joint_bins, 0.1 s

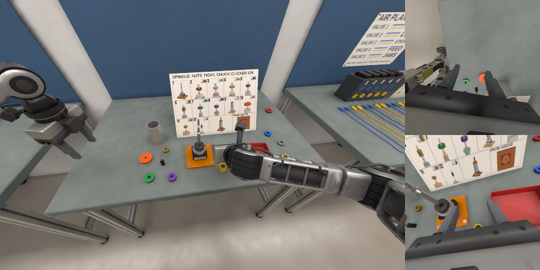R joints 47 36 -78 125 5 -85 -103, 447 -83 108, 76 8 -64, 10 -99 0, 64. L joints 113 76 -116 110 93 -85 117, 388 371 181, 0 0 -100, 99 -10 0, 58. Torso joints 485. Base. Head 0 46. Camera 120 0 509, 70 0 -72, 0 -100 0

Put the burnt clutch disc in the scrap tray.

129 114 125 121 126 124 127 148 128 128 128 128 128 128 128 134 128 128 128 128 128 128
